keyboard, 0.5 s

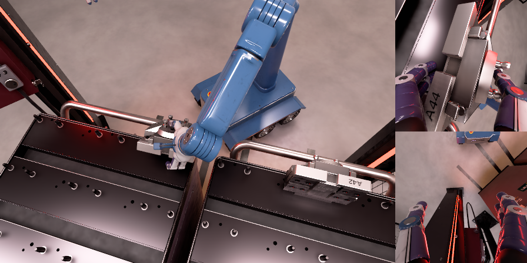R -451 626 922, 0 100 0, 48 0 -88, 126, tips 0 -75 146, 12 74 147, -12 74 147. L -124 749 336, -42 84 35, 0 -38 92, 104, tips 0 69 146, 12 -53 147, -12 -51 147. Camera 815, -6 89 45, 100 6 0

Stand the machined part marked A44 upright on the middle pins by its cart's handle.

L> x8 index 0 6 0 middle 0 7 0
